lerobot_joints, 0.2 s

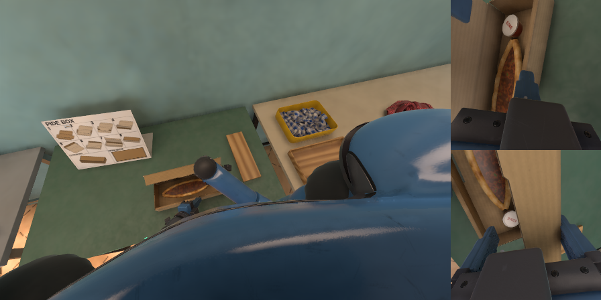R joints -44 -5 128 -14 -109 -50, 361 -16 162, 32 -1 -95, 95 -4 32, 93. L joints -33 -46 124 13 -32 -79, 262 66 69, 55 -50 -67, -76 3 -65, 0. Torso joints 733. Base. Camera 90 -20 841, 45 -15 -88, -31 -95 0
{"right_j1.pos": -44.0, "right_j2.pos": -5.1, "right_j3.pos": 127.8, "right_j4.pos": -14.2, "right_j5.pos": -108.9, "right_j6.pos": -49.6, "right_grip.pos": 99, "left_j1.pos": -32.7, "left_j2.pos": -45.7, "left_j3.pos": 124.3, "left_j4.pos": 13.2, "left_j5.pos": -31.7, "left_j6.pos": -78.6, "left_grip.pos": 0, "t1.pos": 733.4, "forward.pos": 0.0, "left.pos": 0.0, "turn_left.pos": 0.0}

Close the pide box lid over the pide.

{"right_j1.pos": -48.8, "right_j2.pos": -9.7, "right_j3.pos": 129.1, "right_j4.pos": -17.1, "right_j5.pos": -104.6, "right_j6.pos": -45.1, "right_grip.pos": 99, "left_j1.pos": -32.0, "left_j2.pos": -45.0, "left_j3.pos": 123.6, "left_j4.pos": 14.2, "left_j5.pos": -32.6, "left_j6.pos": -79.7, "left_grip.pos": 0, "t1.pos": 732.9, "forward.pos": 0.0, "left.pos": 0.0, "turn_left.pos": 0.0}
